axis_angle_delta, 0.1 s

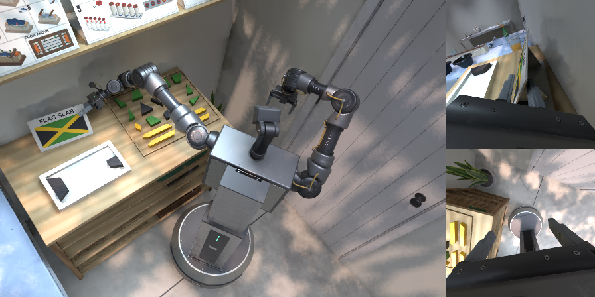R 456 -26 274, 0 0 -100, 0 -100 0, 110. L 58 874 118, -86 42 -30, 51 70 -50, 27. Base. Camera -751 63 1574, 54 5 -84, 35 -92 17

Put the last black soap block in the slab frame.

right position: 0.0 0.0 0.0
left position: 0.9 -0.5 0.3
base: 0.0 0.0 0.0
